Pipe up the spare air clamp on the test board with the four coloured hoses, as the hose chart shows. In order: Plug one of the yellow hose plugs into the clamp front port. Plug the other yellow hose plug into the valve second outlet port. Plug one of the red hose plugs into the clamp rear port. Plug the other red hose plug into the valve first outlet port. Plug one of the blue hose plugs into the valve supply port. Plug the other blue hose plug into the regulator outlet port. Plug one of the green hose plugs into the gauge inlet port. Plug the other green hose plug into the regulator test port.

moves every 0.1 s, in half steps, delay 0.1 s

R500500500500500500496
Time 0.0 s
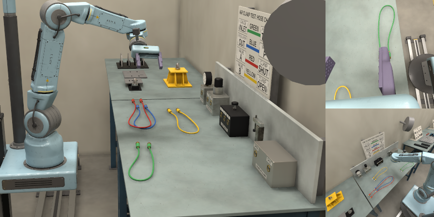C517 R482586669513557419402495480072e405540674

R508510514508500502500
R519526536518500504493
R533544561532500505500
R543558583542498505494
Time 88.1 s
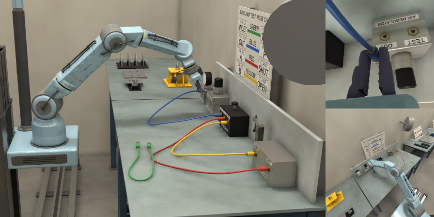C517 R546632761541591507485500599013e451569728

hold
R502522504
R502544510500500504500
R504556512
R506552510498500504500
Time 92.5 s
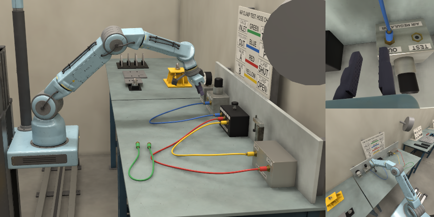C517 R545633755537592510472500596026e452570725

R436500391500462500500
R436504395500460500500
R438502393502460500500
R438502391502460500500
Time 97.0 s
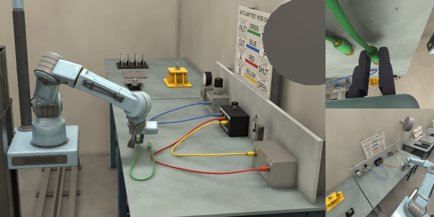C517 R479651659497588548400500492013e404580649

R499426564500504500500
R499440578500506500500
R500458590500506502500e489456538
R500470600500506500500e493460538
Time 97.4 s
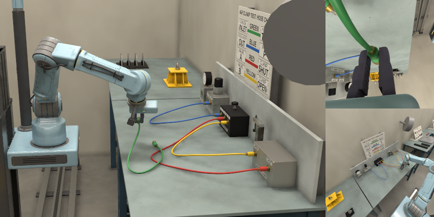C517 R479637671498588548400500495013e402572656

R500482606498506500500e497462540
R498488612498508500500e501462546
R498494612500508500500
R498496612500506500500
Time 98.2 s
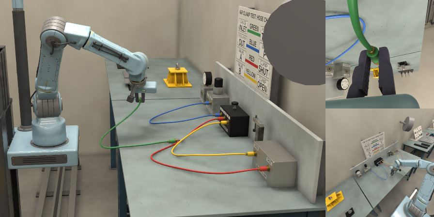C517 R478632723503589546400500507013e405555679

R498496614500506500500
R500498614500508500500
R500498614498508498500
R502496614498508498500
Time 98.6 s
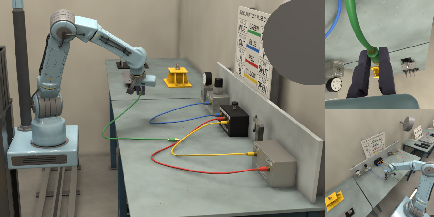C517 R478632745505589545401499511013e409551689

R508496608500512500500
R518498608500516500500e543500553
R534498601498524500500e555512543
R550498593498532498500e563520543
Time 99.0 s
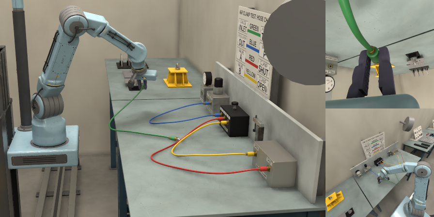C517 R479631770509589544402500520013e417549703

R563500581500538498500e561522547
R573500565500544500500e551518559
R581502549498546500500e541514567
R589502538498550498500
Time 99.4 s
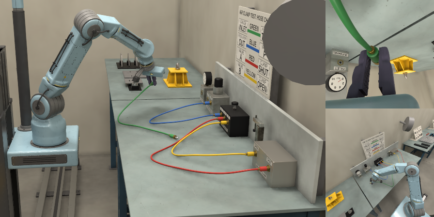C517 R492631788520590539411499546013e430554714

R593500530498552498500
R594500528498552500500
R594502526498552500500
R592502526498552498500
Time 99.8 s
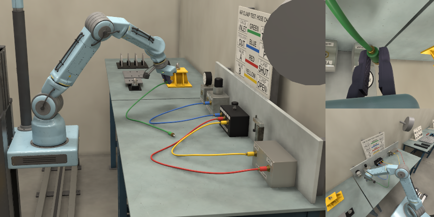C517 R511632797532590528435499576013e438558730

R590500526498552498500
R590502524498552500500
R580502521500546500500
R560502517500534500500
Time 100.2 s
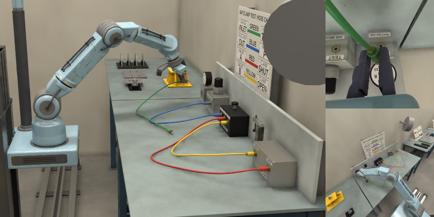C517 R531632803540591514468500595013e447568747

R534500507500520498500
R516500502
R504500498
hold
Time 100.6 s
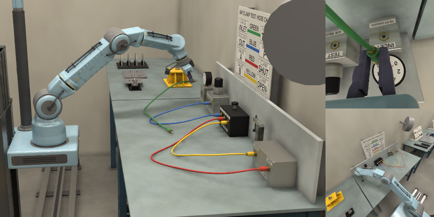C517 R539632806542590507485500599013e452576755

hold
R502522504498500504500
R504544508498500506500
R506558510498500508500
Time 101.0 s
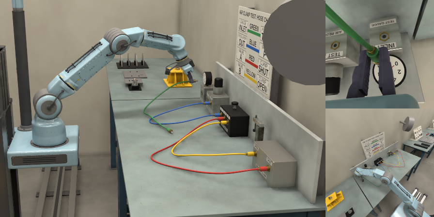C517 R539634806541591506485500599013e453577755

R504554510500500506500
R510548510500500506500
R518538510
R522522506498500502500
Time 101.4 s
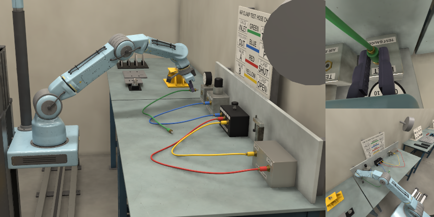C517 R541646808536593506484500599013e457584758

R520506504
R518500502500500500500
R514500502
R508500502
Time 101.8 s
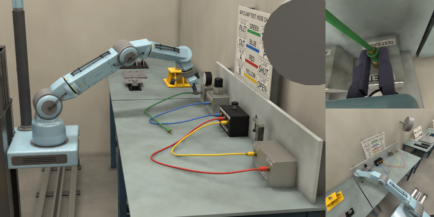C517 R546648809536593505484500599013e461591761

hold
hold
hold
hold
R508500502
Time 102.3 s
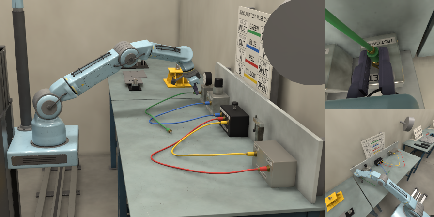C517 R546648810535593505485500599013e461592761

R514500502
R516500502
R516500502
R520500504
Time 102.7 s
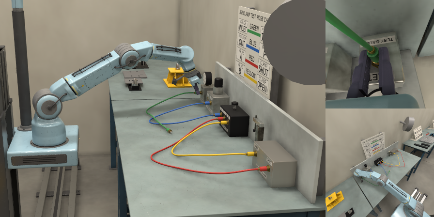C517 R547648810534594505485500599013e462594762

R522502504
R516500502
R516500502
hold
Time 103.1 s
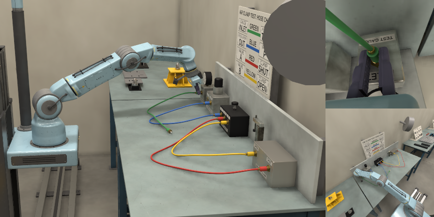C517 R549648810534594505485500599013e463597764

hold
R508500500
R500500498
R498500498
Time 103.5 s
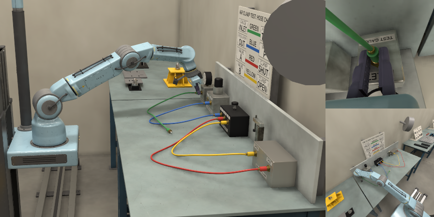C517 R549648810535594505485500599013e462595763

hold
hold
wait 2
R498500502500500500513
hold
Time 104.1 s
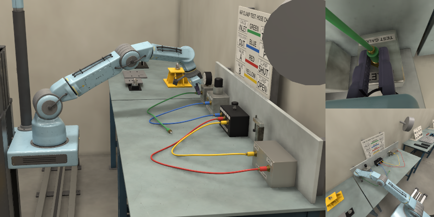C517 R549648810536593506484500599013e462595762

R498500504
R500500502
hold
hold
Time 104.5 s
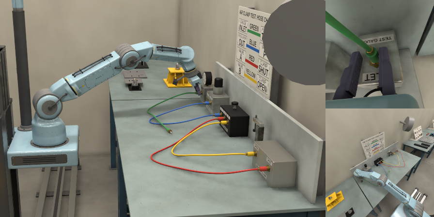C517 R548648810536593506484500599026e462595763

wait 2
R492472498
R482446494500502500500e486468486
R472432476500508500500
R467442455500516500500
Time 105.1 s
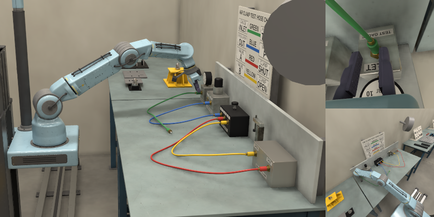C517 R546642810536593506485500599026e461591761

R461456425500528500500
R458476405500536498500
R458492389500542498500
R454500381500546498500
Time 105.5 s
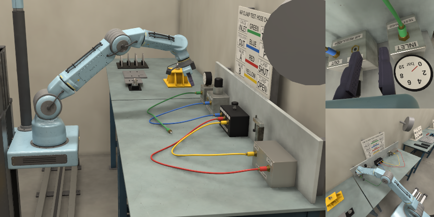C517 R539633795537593498504500600026e452574752

R456504381500546500500
R456502379498546500500
R454502379498546498500
R454502377498548498500
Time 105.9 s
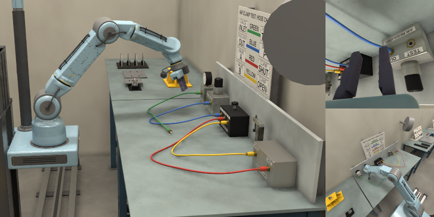C517 R529633769536592486538500593026e441562743

R456502381498546500500e467472467
R456504381498546500500
R454504379498548500500
R454508385498546500500
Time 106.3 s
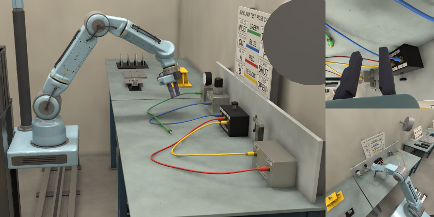C517 R519634742529592473568500573026e432555735

R456524393498542500500
R462534407498536500500
R475538436498526500500
R485534462500516500500
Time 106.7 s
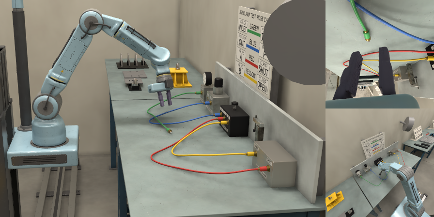C517 R510639718520591464588500548026e429552731

R492522482
hold
hold
hold
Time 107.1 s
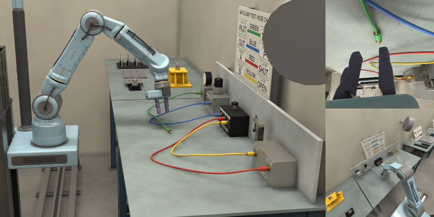C517 R508644713517591463591500541026e430553730

R510518484500504500500
R517536466500508500500
R519546458502508500500
R515544462502508500500
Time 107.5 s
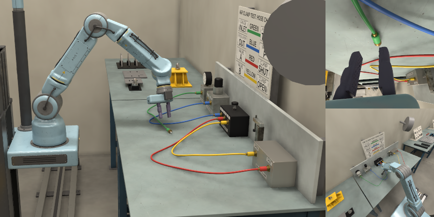C517 R510649708515591463592500538026e434555729

R512540472
R508536484
R504528488
R504526490
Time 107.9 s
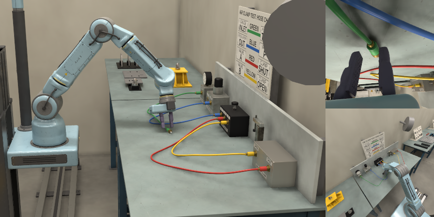C517 R513658703514592463593500535026e441560727

R502514494
hold
hold
hold
R498500500500500500473
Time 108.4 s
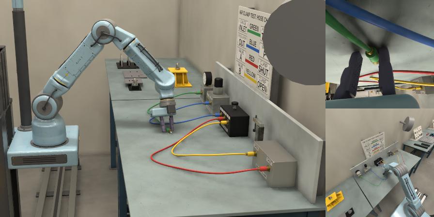C517 R513660701514592463593500535026e443562726

R496500500
hold
hold
hold
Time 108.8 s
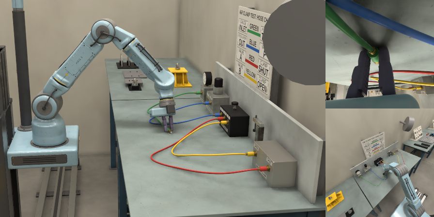C517 R513660701514592463593500535014e442561726

hold
hold
R500472508500496500500e486488494
R502442518500494500500e470478495
R504422526500492500500
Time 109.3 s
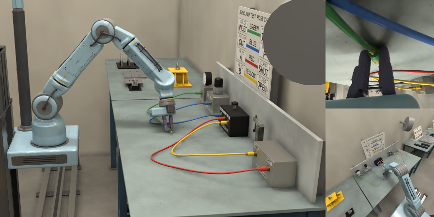C517 R513658702515592463593500537013e441560726

R509418534500488500500
R515420544500480500500
R521428556500472500500
R531454569498464500500
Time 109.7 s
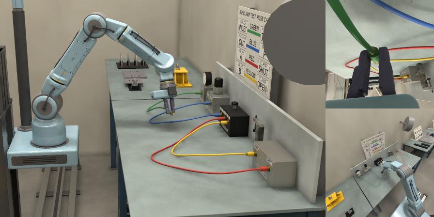C517 R514640710519592465589500546013e433555727

R537476581498456500500
R543490587500452500500
R543496587500452500500
R541500585500454498500
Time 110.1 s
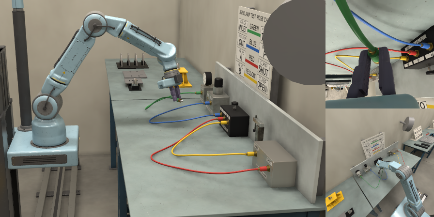C517 R522633727529591471570500572013e433555730

R542500589500452498500
R541498587500452498500
R542498589500450500500
R539498587500452500500
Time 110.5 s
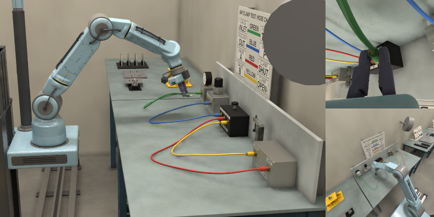C517 R532633749538591485535501594013e440560733

R539500587500452498500
R539500587502452498500e540532501
R535498581502456498500e540534501
R529498562500466500500
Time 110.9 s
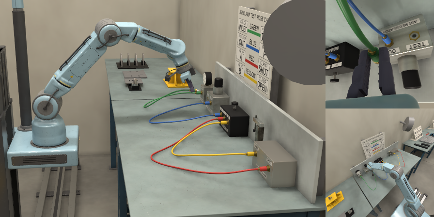C517 R539633766542591498504500600013e446565735

R519500544500476500500
R510500522
hold
hold
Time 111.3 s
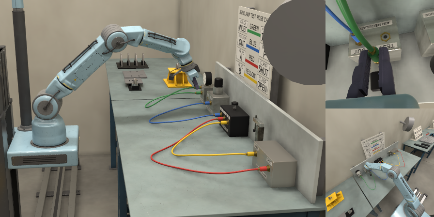C517 R544632776541591506485500599013e451570736

hold
R500522504500498500500
R502544508500498502500
R504554510
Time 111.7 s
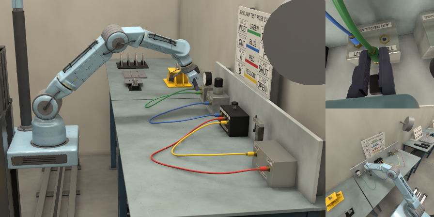C517 R544636777541591507484500599013e452571736

R504552512500500502500
R510546512500500502500
R518540512
R520520506500500502500
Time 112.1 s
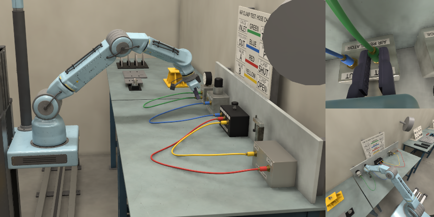C517 R546647779540592507484500599013e456576738

R518506504
R518500504
R514500504
R508500502
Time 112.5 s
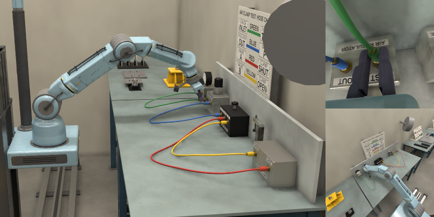C517 R550648780539592506484500599013e460581740

hold
R504500500
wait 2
R508500502500500498500
R514500502
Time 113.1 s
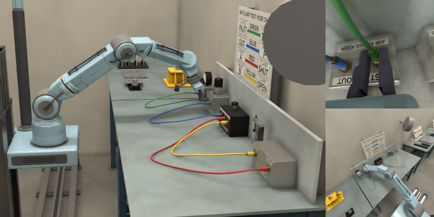C517 R550648780539592506485500599013e460581740

R516500504
R518500504
R522500504
R522500504
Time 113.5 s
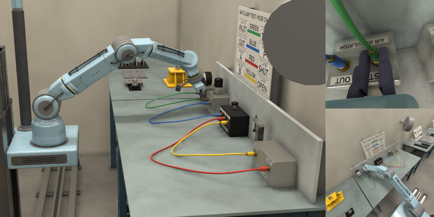C517 R552648780538592506485500599013e462583741

R516500504
hold
hold
R506502502
R498502500
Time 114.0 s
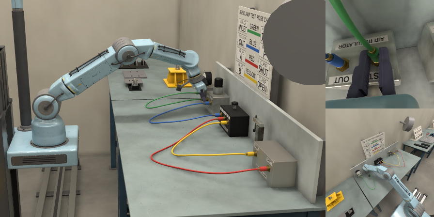C517 R553648780537593506485500599013e462584742

R496502500
hold
hold
R498500502500500502513
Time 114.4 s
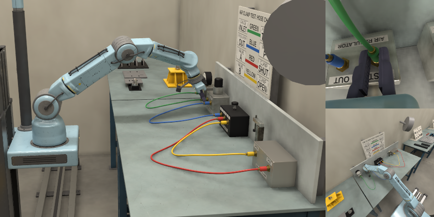C517 R553648780540592506484500599013e461583741

R498500504
hold
hold
R500500500
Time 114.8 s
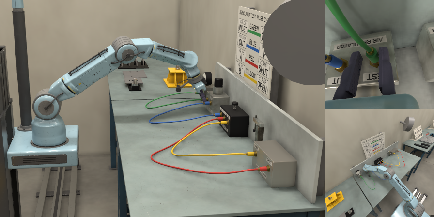C517 R552648781539592506484500599026e461583742

hold
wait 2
R492472498
R478442496
R460428495
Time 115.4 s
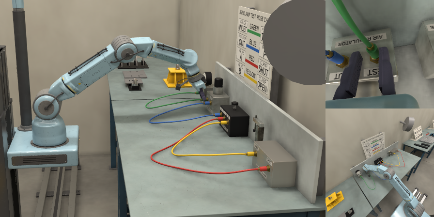C517 R550642781539592506484500599026e459579741

R446438491
R428448489
R418462487e436434473
R428476489
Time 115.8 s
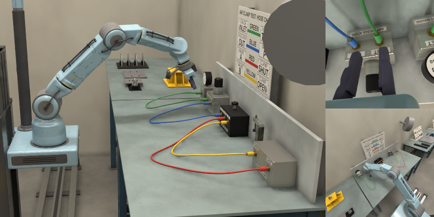C517 R538631779539592506484500599026e449568738

R446486491
R470496497
hold
hold
